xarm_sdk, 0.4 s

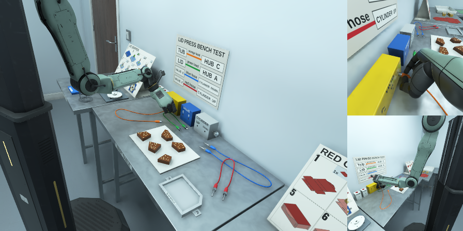R 569 -249 34, 49 -16 -85, -49 -86 -12, 1, tips 22 42 129, 24 70 132, 8 54 75, -13 52 68. Base. Camera -461 -766 641, 79 38 -49, 48 -88 8
arm.set_servo_cartesian([568.8, -249.0, 33.9, -171.8, -30.3, -33.6])
arm.set_gripper_position(8)
arm.move_thumb(21.8, 41.5, 128.8)
arm.move_index(24.1, 69.5, 132.0)
arm.move_middle(8.1, 53.9, 75.3)
arm.move_ring(-13.3, 52.0, 67.5)
base.move(0.0, 0.0, 0.0)

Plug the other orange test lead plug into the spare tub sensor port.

arm.set_servo_cartesian([557.7, -245.1, 51.9, -171.8, -30.3, -33.6])
arm.set_gripper_position(99)
arm.move_thumb(21.8, 33.8, 128.7)
arm.move_index(23.3, 79.3, 130.0)
arm.move_middle(8.1, 52.5, 86.1)
arm.move_ring(-13.3, 48.5, 76.1)
base.move(0.1, 0.0, 0.0)
